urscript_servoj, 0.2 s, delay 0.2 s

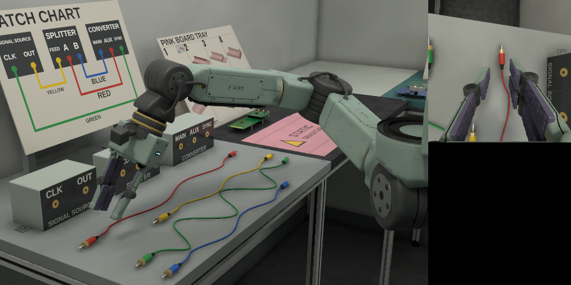R joints 62 99 -74 114 -76 71 -28, 731 66 68, 31 39 -87, 95 -17 26, 27. Torso joints 570. Camera 233 886 489, 33 -89 -31, -94 -35 0
servoj([1.0788, 1.7334, -1.2927, 1.9816, -1.3330, 1.2383, -0.4969])
rq_move(197)
set_torso([0.570])

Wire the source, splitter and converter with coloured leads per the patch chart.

servoj([1.0759, 1.7346, -1.3128, 1.9850, -1.3592, 1.2205, -0.4580])
